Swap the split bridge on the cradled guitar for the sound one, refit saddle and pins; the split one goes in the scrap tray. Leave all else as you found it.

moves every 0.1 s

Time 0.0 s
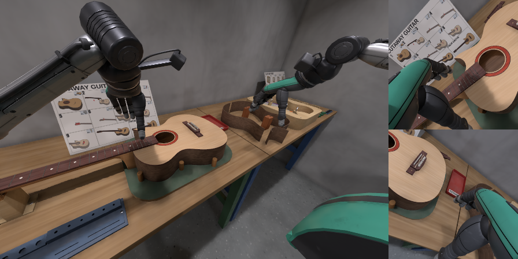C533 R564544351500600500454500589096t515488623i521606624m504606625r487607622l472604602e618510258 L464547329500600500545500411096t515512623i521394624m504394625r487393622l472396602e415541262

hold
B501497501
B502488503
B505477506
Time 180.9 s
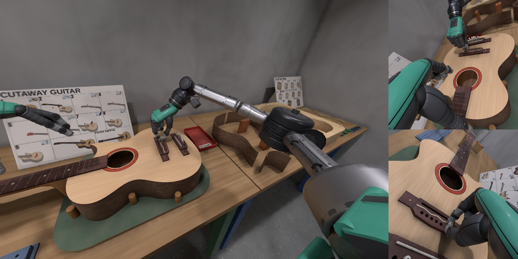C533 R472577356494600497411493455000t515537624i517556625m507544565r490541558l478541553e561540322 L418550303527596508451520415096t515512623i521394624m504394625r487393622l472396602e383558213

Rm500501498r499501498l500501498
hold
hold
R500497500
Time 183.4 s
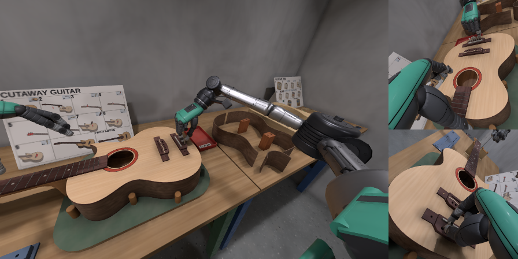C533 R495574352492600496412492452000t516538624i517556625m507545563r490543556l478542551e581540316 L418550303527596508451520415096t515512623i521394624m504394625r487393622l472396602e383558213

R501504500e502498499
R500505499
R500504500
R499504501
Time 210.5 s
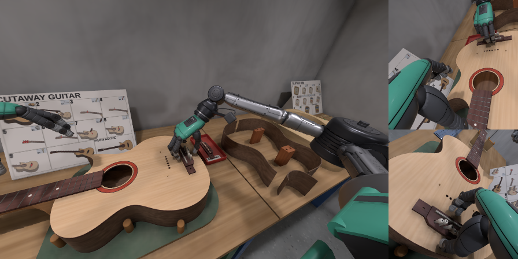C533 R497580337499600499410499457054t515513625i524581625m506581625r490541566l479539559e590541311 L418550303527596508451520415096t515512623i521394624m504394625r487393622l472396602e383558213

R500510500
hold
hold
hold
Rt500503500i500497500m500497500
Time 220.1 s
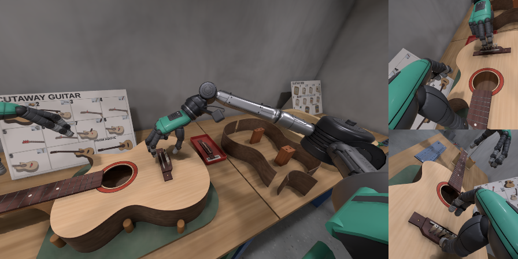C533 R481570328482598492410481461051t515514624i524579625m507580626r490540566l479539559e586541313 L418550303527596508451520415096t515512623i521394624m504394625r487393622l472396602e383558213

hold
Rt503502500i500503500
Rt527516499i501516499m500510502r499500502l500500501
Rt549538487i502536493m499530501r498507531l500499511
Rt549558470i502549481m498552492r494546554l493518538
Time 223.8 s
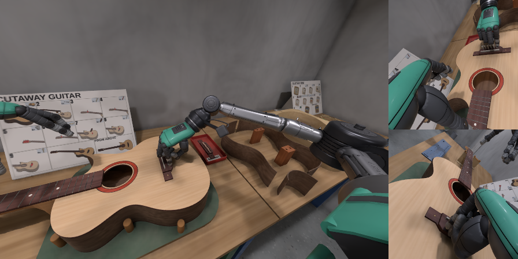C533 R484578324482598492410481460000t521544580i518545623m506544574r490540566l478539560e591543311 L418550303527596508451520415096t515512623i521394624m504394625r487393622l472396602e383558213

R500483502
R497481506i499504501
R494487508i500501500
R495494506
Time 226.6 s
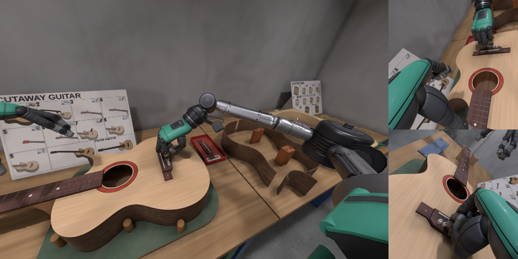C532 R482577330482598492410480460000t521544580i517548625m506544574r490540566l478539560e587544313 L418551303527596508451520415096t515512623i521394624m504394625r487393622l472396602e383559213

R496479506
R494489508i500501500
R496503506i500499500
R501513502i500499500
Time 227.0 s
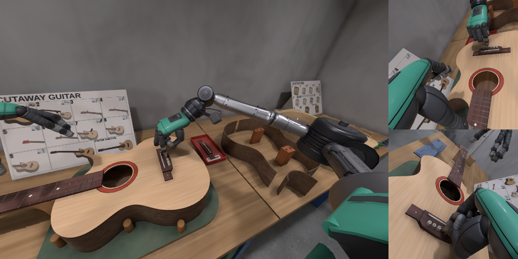C532 R480574332482598492410480460000t521544580i517549625m506544574r490540566l478539560e585543314 L418551303527596508451520415096t515512623i521394624m504394625r487393622l472396602e383558213

R503517500i500501500
R502516499i500499500
R501512499e502500499
R501508500
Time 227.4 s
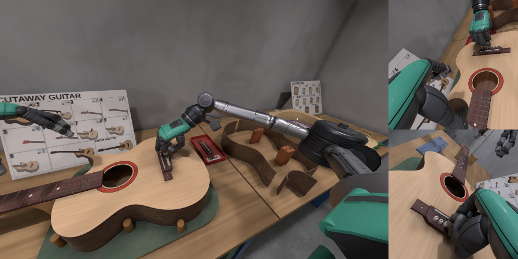C532 R481579332482598492410480460000t521544580i517548625m506544574r490540566l478539560e585544314 L418551303527596508451520415096t515512623i521394624m504394625r487393622l472396602e383559213

R501493501
R500480502
R496479506
R493489508
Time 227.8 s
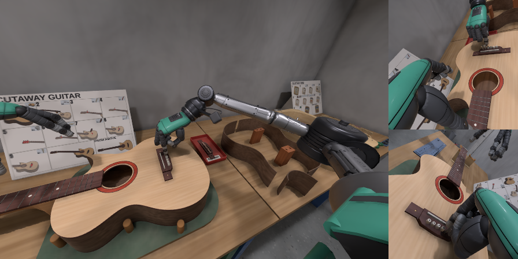C532 R480573333482598492410480460000t521544580i517548625m506544574r490540566l478539560e584542314 L418550303527596508451520415096t515512623i521394624m504394625r487393622l472396602e383558213

R496502506
R500513503
R502517501
R502516500
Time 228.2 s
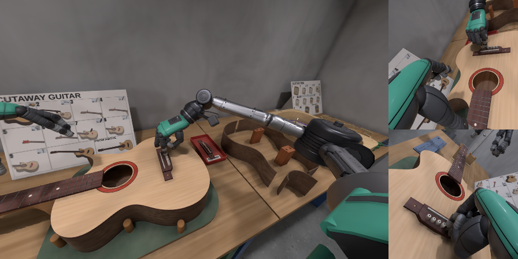C532 R480577334482598492410480460000t521544580i517548625m506544574r490540566l478539560e583544315 L418550303527596508451520415096t515512623i521394624m504394625r487393622l472396602e383559213

R501511500
R501506500i500499500
R501494500
R500483501i500498499e498492502
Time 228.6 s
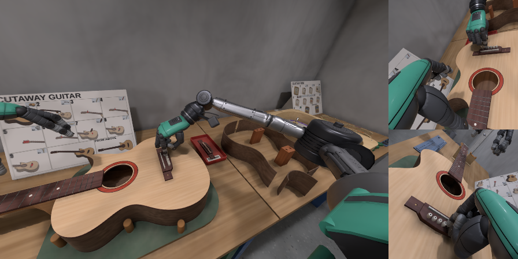C533 R480577334482598492410480460000t521544580i517549625m506544574r490540566l478539560e584544314 L418551303527596508451520415096t515512623i521394624m504394625r487393622l472396602e383558213

R496481505
R494488509
R496502507i500501500
R500513502i499504502
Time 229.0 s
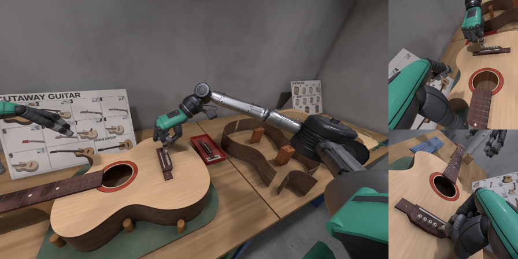C533 R478574337482598492410480460000t521544580i518544623m506544574r490540566l478539560e581542316 L418550303527596508451520415096t515512623i521394624m504394625r487393622l472396602e383558213

R502517500
R502520500i500502501
R501518501i500502501
R501513502i499504501
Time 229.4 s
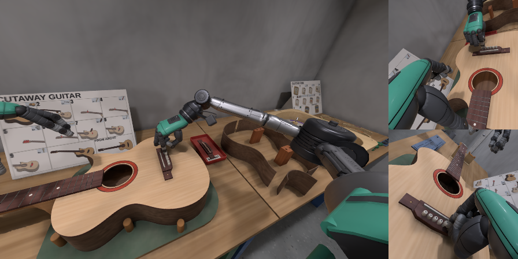C532 R478578337482598492411480460000t521544580i518546624m506544574r490540566l478539560e581544316 L418550303527596508451520415096t515512623i521394624m504394625r487393622l472396602e383558214

R501497502i499503501
R501484501i499503501
R500476501
R500479499i500501500
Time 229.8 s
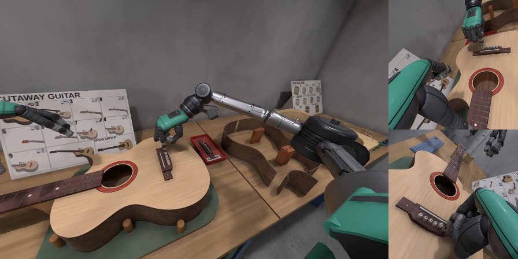C533 R479572337482598492410480460000t521544580i517549625m506544574r490540566l478539560e581543316 L418550303527596508451520415096t515512623i521394624m504394625r487393622l472396602e383558213

R500487499i500499500
Re500495500
Ri500499500
hold
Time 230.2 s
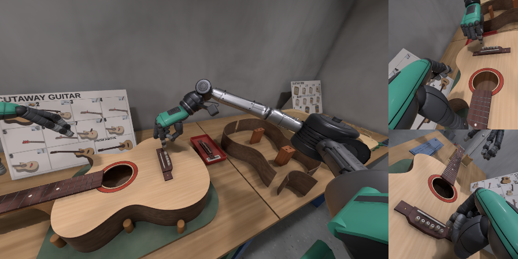C533 R479570337482598492410480460000t521544580i517549625m506544574r490540566l478539560e581541316 L418551303527596508451520415096t515512623i521394624m504394625r487393622l472396602e383558213

R500501500
R500506500
R500511501
R500513502
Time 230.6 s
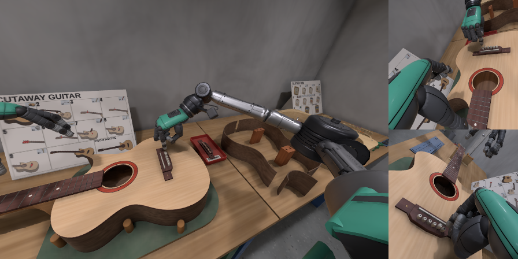C532 R479573338482598492410480460000t521544580i517548625m506544574r490540566l478539560e581542316 L418551303527596508451520415096t515512623i521394624m504394625r487393622l472396602e383559213

R500511501
R500509500
R500507500
R500506500
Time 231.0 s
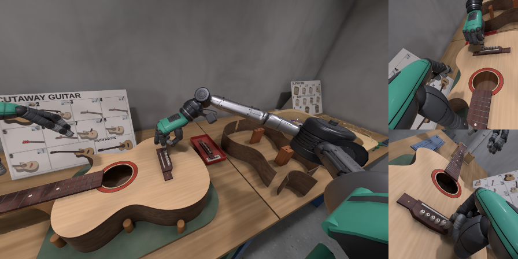C532 R479577338482598492410480460000t521544580i517548625m506544574r490540566l478539560e581544316 L418550303527596508451520415096t515512623i521394624m504394625r487393622l472396602e383559213

R500507500
R500508500
R500509500
hold
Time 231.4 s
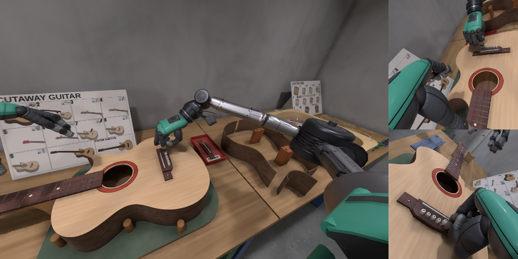C532 R478578338481598492411480460000t521544580i517547624m506544574r490540566l478539560e581544316 L418551303527596508451520415096t515512623i521394624m504394625r487393622l472396602e383559213

R501507500
hold
Ri500502501
R501506500
R501502500
R501497500i499503501
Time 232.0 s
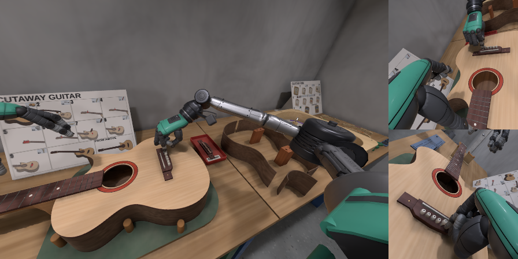C532 R479578338482598492410480460000t521544580i518547624m506544574r490540566l478539560e581544316 L418551303527596508451520415096t515512623i521394624m504394625r487393622l472396602e383559213

R501491499
R502488497
R503491494i500499500
R503498492
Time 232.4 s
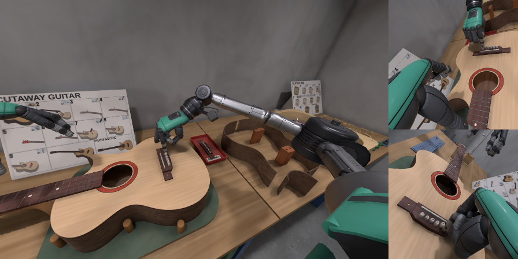C533 R479574337482598492410480460000t521544580i517549625m506544574r490540566l478539560e582543315 L418550303527596508451520415096t515512623i521394624m504394625r487393622l472396602e383558213

R502504494
R501507498
R501507500
R500507500i500499500
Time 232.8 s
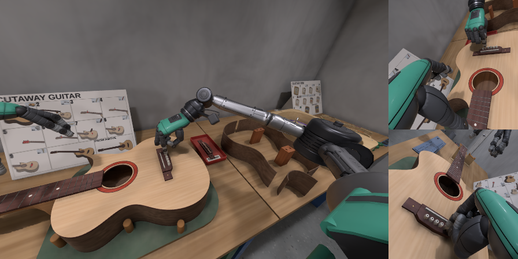C532 R480576335482598492410480460000t521544580i517548624m506544574r490540566l478539560e583544315 L418550303527596508451520415096t515512623i521394624m504394625r487393622l472396602e383558213

R500509500
R500510500e500500500
R501510501i500501500e501499500
R501508501
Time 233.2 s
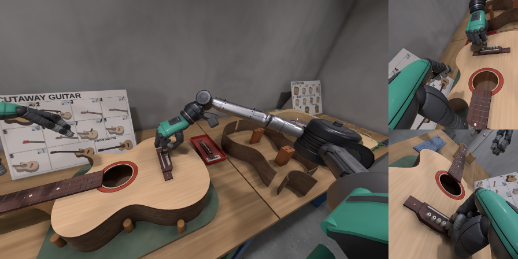C532 R480578335482598492411480460000t521544580i517546624m506544574r490540566l478539560e583544315 L418550303527596508451520415096t515512623i521394624m504394625r487393622l472396602e383558213

Ri500502501
hold
hold
Ri499503501
hold
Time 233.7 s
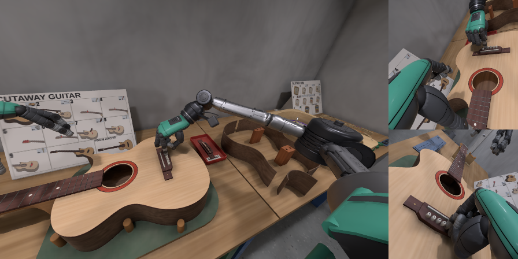C532 R480577335481598492411480460000t521544580i517547624m506544574r490540566l478539560e583543315 L418550303527596508451520415096t515512623i521394624m504394625r487393622l472396602e383558214

R501503500i499503501
R501498500
R501495499
R501493497
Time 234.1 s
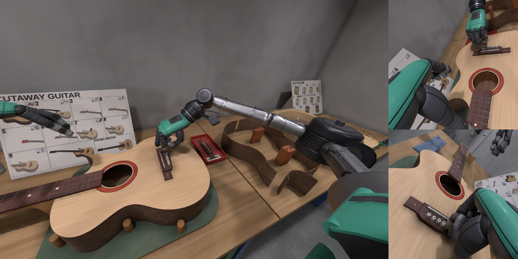C533 R480576334482598492410480460000t521544580i517549625m506544574r490540566l478539560e584543314 L418550303527596507451520415096t515512623i521394624m504394625r487393622l472396602e383558213

R502495494i500499500
R503499492
R502504495
R501507498
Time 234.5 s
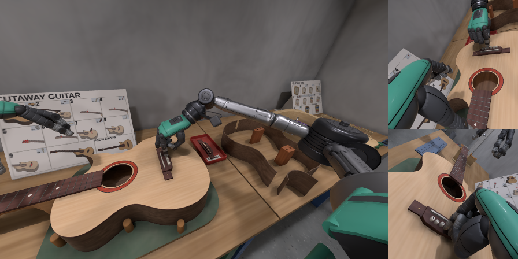C533 R481576332482598492410480460000t521544580i517548625m506544574r490540566l478539560e585543314 L418550303527596508451520415096t515512623i521394624m504394625r487393622l472396602e383558213

R500507500
R500507500i500499500
R500509500
R500509500
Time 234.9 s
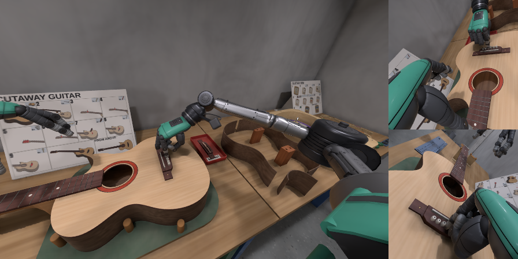C532 R481578333481598492411480460000t521544580i517546624m506544574r490540566l478539560e585544314 L418550303527596508451520415096t515512623i521394624m504394625r487393622l472396602e383558214

R501508501i500501500
Ri500502501
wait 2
R501502500i499503501
R501497499
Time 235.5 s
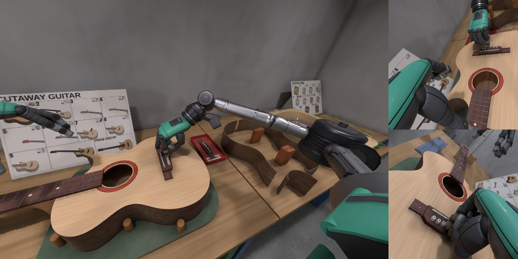C533 R481577332482598492410480460000t521544580i517548624m506544574r490540566l478539560e585543314 L418550303527596508451520415096t515512623i521394624m504394625r487393622l472396602e383558213

R502494497
R503494494
R503499493
R502504495i500499500
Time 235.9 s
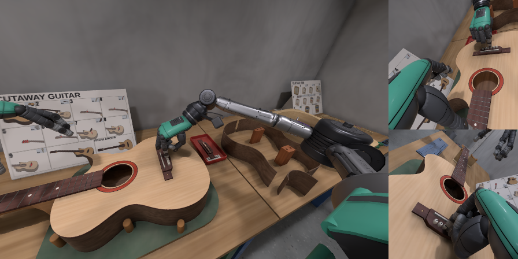C533 R482576330482598492410480460000t521544580i517549625m506544574r490540566l478539560e587543313 L418550303527596508451520415096t515512623i521394624m504394625r487393622l472396602e383558213

R501507498
R501507500
R501508500
R501509500i500499500
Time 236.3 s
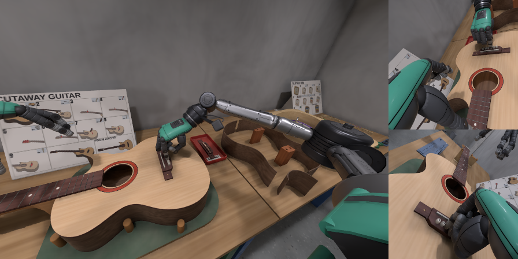C533 R482577330481598492411480460000t521544580i517548625m506544574r490540566l478539560e587544313 L418550303527596508451520415096t515512623i521394624m504394625r487393622l472396602e383558214

hold
hold
hold
R501504500i500501500
R501499501
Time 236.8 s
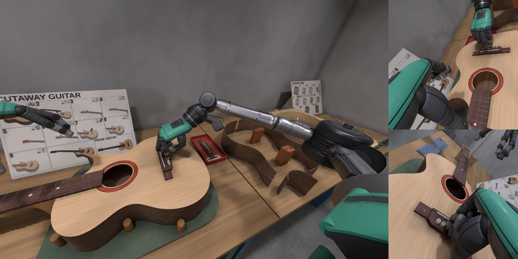C533 R482577330482598492410480460000t521544580i517547624m506544574r490540566l478539560e587544313 L418550303527596508451520415096t515512623i521394624m504394625r487393622l472396602e383558213

R501492501e499494501
R500485502
R498481504i500501500
R496481507i500501500
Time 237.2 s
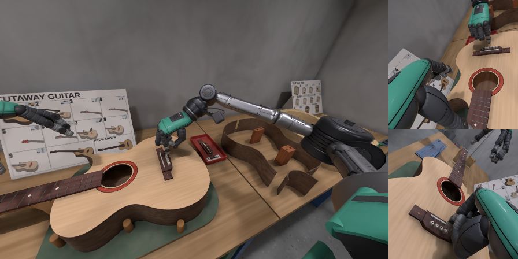C533 R482571331482598492410480460000t521544580i518545624m506544574r490540566l478539560e586542313 L418550303527596508451520415096t515512623i521394624m504394625r487393622l472396602e383558213

R497486507i500501500
R498491505i500501500
R499496502
hold
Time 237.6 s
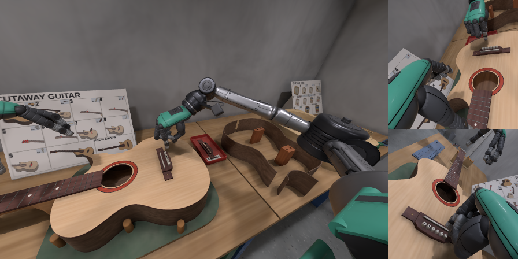C533 R481568333482598492410480460000t521544580i518545623m506544574r490540566l478539560e584541314 L418550303527596508451520415096t515512623i521394624m504394625r487393622l472396602e383558213

Ri500501500
hold
R500499500
R500494500
R501488500
R503479500500501500500
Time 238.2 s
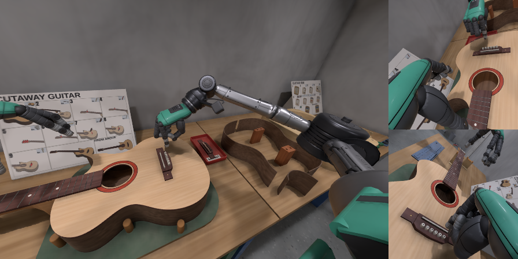C533 R481567333482598492410480460000t521543580i518545623m506544574r490540566l478539560e584540314 L418550303527596508451520415096t515512623i521394624m504394625r487393622l472396602e383558213

R507471500500502500500
R517470499500505500500
R528474498500509500500
R539477498500512500500e536490476
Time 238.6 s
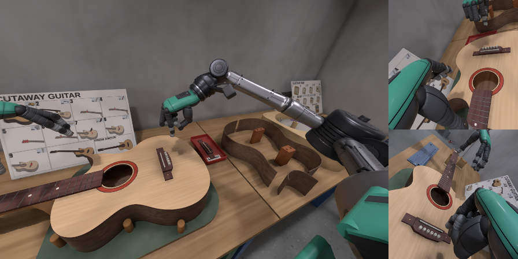C533 R488555333481598493408480467000t521543580i518545623m506544574r490540566l478539560e589537311 L418550303527596508451520415096t515512623i521394624m504394625r487393622l472396602e383558213

R544479498500513500500
R545480498500514500500
R543482498499513500500
R536485498499511500500
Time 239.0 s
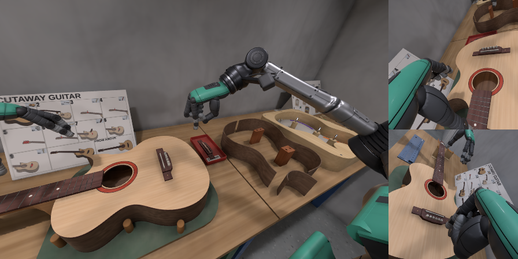C532 R506547333480598497403480486000t521543580i518545623m506544574r490540566l478539560e604535299 L418551303527596508451520415096t515512623i521394624m504394625r487393622l472396602e383559213

R528488498500508499500
R519492498500506499500
R511495499
R505497499
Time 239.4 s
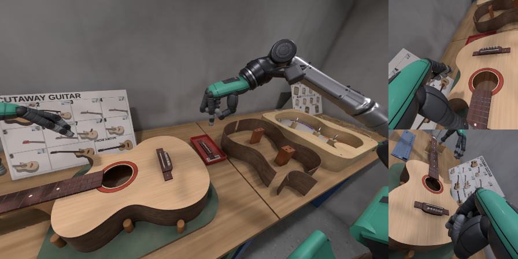C532 R515543332480598499402480495000t521543580i518545623m506544574r490540566l478539560e610535292 L418551303527596508451520415096t515512623i521394624m504394625r487393622l472396602e383559213

R501499500500501500500
R500500500
R500500500
Ri499505502
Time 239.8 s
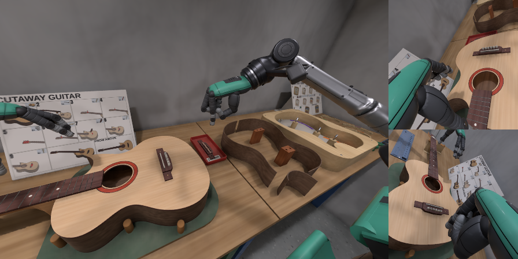C532 R515543332480598499402480496000t521543580i518545623m506544574r490540566l478539560e610535292 L418551303527596508451520415096t515512623i521394624m504394625r487393622l472396602e383559213

Rt500501507i498513504m500500504r500500501
Rt498494527i498530505m499501520r500498513l501498505
Rt495470542i501546502m498522542r499507537l500501527
Rt494447533i503544498m498555544r497544552l497525546
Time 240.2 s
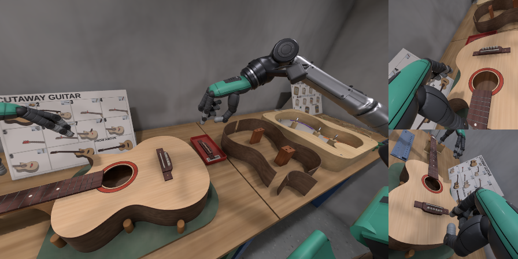C532 R515543332480598499402480496026t518528618i517582629m505554609r489541594l479536579e610535292 L418551303527596508451520415096t515512623i521394624m504394625r487393622l472396602e383559213

Rt496453515i503527497m499553528r498561540l493555539
Ri503515496m500535507r499551516l494562513
Rt500490498i502507498m500517500r500526501l498537497
Rm500509499r500513498l501514495
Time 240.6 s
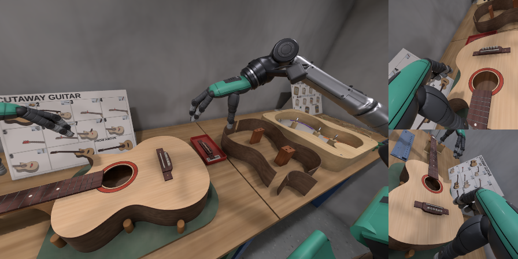C532 R515543332480598499402480496096t515489623i520603625m504604626r488602623l472599605e610535292 L418551303527596508451520415096t515512623i521394624m504394625r487393622l472396602e383559213

Rl501504498
Rl500504498
hold
hold
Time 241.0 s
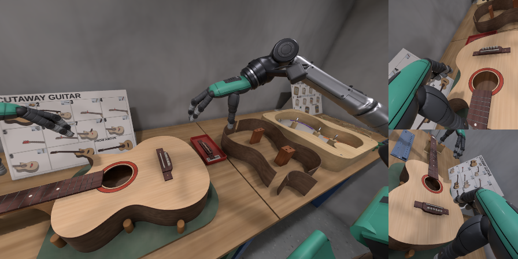C532 R515543332480598499402480496096t515488623i521605624m504606625r487607622l472604602e610535292 L418551303527596508451520415096t515512623i521394624m504394625r487393622l472396602e383559213

hold
hold
hold
hold
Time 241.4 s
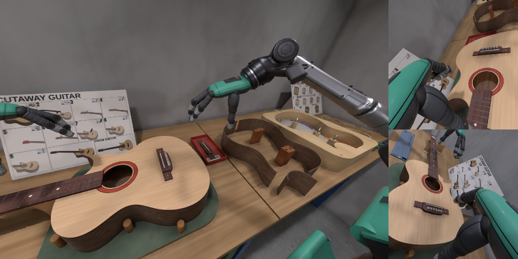C532 R515543332480598499402480496096t515488623i521605624m504606625r487607622l472604602e610535292 L418551303527596508451520415096t515512623i521394624m504394625r487393622l472396602e383559213

done
